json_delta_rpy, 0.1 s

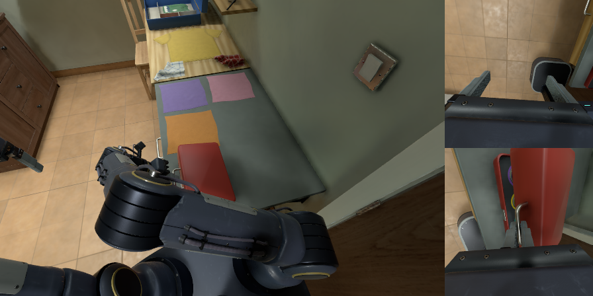R 382 71 895, 1 -58 -82, 1 -82 58, 8. L 419 460 1073, 0 0 -100, 0 -100 0, 110. Base. Head -15 55. Camera 43 -16 1532, 55 -15 -82, -26 -97 0

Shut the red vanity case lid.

{"right": {"grip": 0.04}}
